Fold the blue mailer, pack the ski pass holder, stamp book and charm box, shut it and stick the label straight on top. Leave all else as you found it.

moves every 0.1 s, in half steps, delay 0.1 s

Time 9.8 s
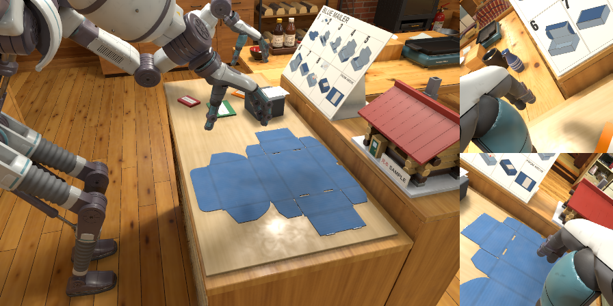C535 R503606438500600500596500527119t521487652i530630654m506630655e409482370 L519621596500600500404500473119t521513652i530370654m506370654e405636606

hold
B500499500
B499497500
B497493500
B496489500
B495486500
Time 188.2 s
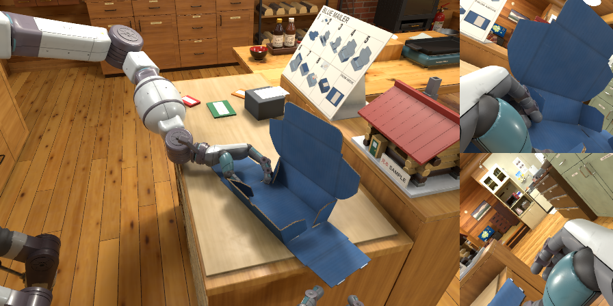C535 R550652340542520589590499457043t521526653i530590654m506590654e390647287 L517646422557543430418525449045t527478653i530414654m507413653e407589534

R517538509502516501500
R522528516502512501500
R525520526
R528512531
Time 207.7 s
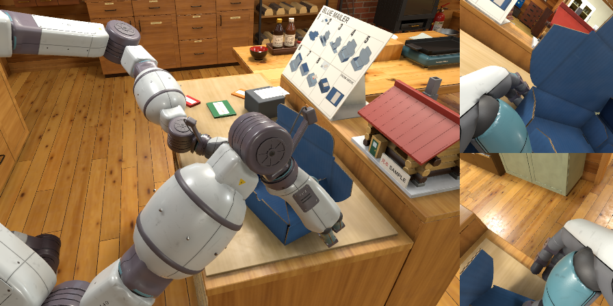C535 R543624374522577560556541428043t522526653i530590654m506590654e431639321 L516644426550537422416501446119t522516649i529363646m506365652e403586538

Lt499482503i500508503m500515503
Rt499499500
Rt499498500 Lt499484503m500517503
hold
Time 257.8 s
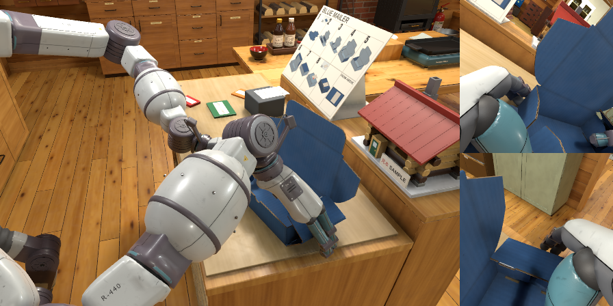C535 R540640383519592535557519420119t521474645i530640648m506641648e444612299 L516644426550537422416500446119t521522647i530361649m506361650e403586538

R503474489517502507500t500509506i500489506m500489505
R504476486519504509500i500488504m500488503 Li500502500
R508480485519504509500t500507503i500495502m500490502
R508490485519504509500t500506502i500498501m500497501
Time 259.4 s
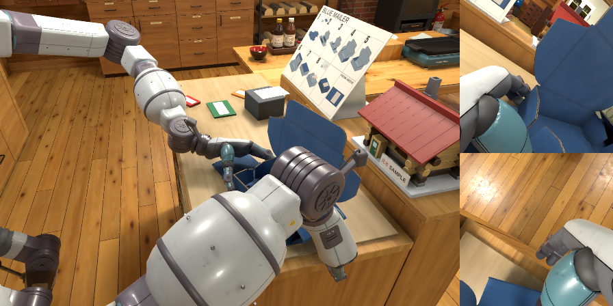C535 R548634368506565576540568438104t521498655i530624655m506622655e437613289 L516644426550537422416500446119t521522648i530362649m506361650e403586538

R503500497t500495499i500501500m500501500 Lt501498500
Ri500503499m500504500
Ri500504498m500505500
Ri500503499 Lt500499500i499500501
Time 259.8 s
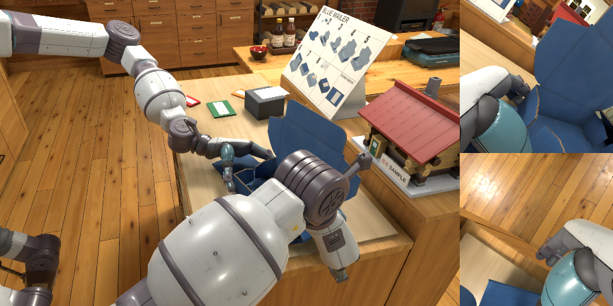C535 R549634367506565576540568439106t521496654i530621656m506622655e437613289 L516644426550537422416500446119t522521647i530362649m506361650e403586538

Rt501503499i501507498m500491500
Rt502508501i501505499m500485500 Li499501501
Rt502510501i501484503m499486501
Rt502513500i503484503m499489501 Li500502501
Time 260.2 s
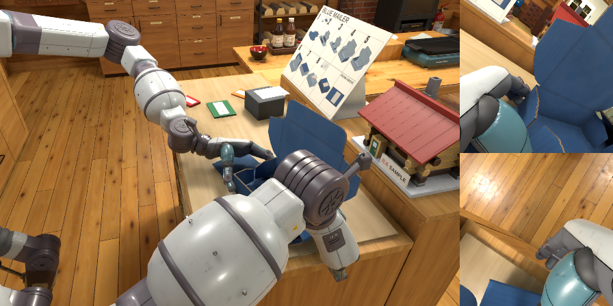C535 R549634367506565576540568439098t522499654i530623656m506612655e437613289 L516644426550537422416500446119t522521647i529361649m506361650e403586538

Rt502511500i504484503m500489501 Lt500501500
Rt502509499i502484501m500489500 Li501503501
Rt501507499i500484500m500489500 Li501503500
Ri499484500m500489499
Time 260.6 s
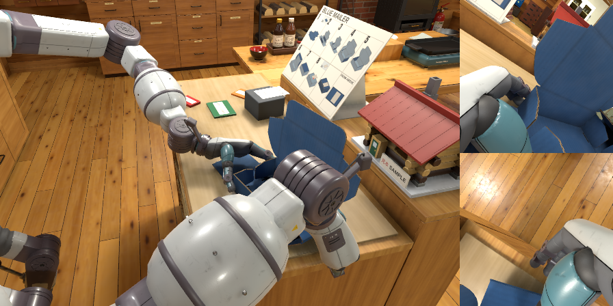C535 R549634367506565576540568439066t525512654i533600660m505598656e437613289 L516644426550537422416500446119t521522647i530363649m506361650e403586538

Ri499484498m501489499
Ri499484498m501489499
Ri498484497 Lt500499500
Ri498485496
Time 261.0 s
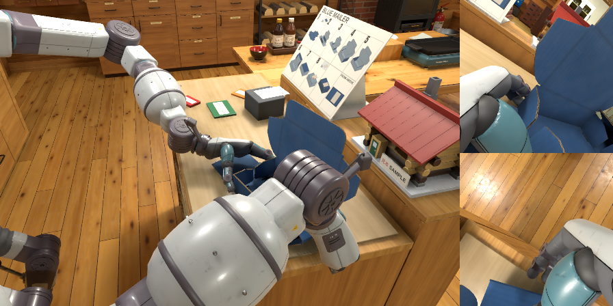C535 R549634367506565576540568439044t525516653i532577657m506584655e437613289 L516644426550537422416500446119t521522647i530363649m506361650e403586538

Ri499488496 Li500500501
Ri499491497
Ri500493497
Ri500495497
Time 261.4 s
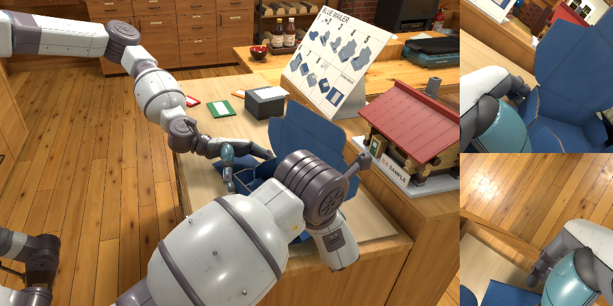C535 R549634367506565576540568439037t525516653i530564653m506583654e437613289 L516644426550537422416500446119t521522647i530362649m506361650e403586538

Ri500496498
Ri499497497 Li499501500
Ri499496497
hold
Ri500496497 Li500501500
Ri500497497
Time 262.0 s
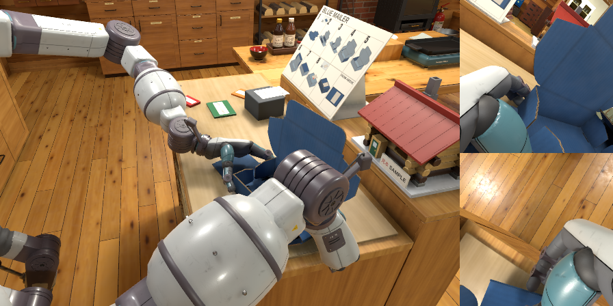C535 R549634367506565576540568439033t525516653i529556648m506583654e437613289 L516644426550537422416500446119t521522647i529362649m506361650e403586538

Ri500497497
Ri500498497
Ri500495495
Ri500495495
Ri499495495 Li501500501
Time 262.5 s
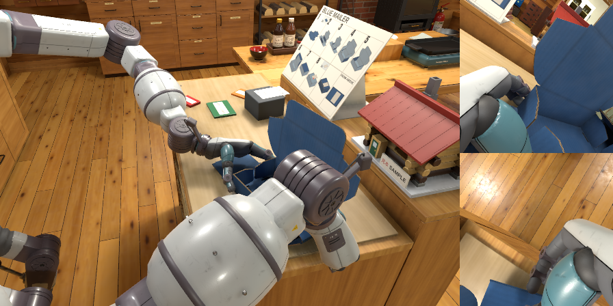C535 R549634367506565576540568439030t525516653i530551643m506583654e437613289 L516644426550537422416500446119t521522647i529363649m506361650e403586538

Ri499496495
Ri500496496 Lt501500501
Ri500497496
Ri500498496 Li500502500
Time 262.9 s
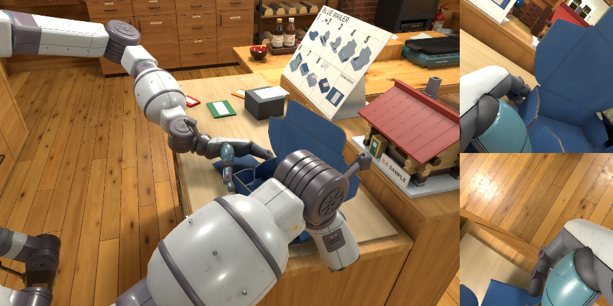C535 R549634367506565576540568439027t525516653i529545636m506583654e437613289 L516644426550537422416500446119t521522647i530361649m506361650e403586538

Ri500498496
Ri500498496 Lt500498500
Ri500498496
Ri500498496 Lt500498500
Ri500499496
